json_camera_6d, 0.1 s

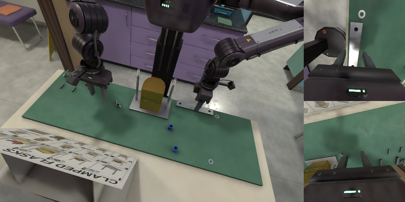R -207 -28 615, -12 62 77, -94 -33 11, 40. L 212 12 739, -12 62 78, -24 74 -63, 52. Base. Camera 1466, 12 -62 -77
{"right": {"position": [-0.207, -0.028, 0.615], "rotation": [-0.323, 0.713, -0.622, -0.939, -0.325, 0.114], "gripper": 0.040}, "left": {"position": [0.212, 0.012, 0.739], "rotation": [0.963, 0.262, -0.062, -0.241, 0.739, -0.628], "gripper": 0.052}, "base": [0.000, 0.000, 0.000]}

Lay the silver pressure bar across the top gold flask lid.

{"right": {"position": [-0.208, -0.028, 0.615], "rotation": [-0.322, 0.713, -0.623, -0.939, -0.324, 0.115], "gripper": 0.040}, "left": {"position": [0.210, 0.011, 0.739], "rotation": [0.963, 0.263, -0.061, -0.242, 0.739, -0.628], "gripper": 0.052}, "base": [0.000, 0.000, 0.000]}
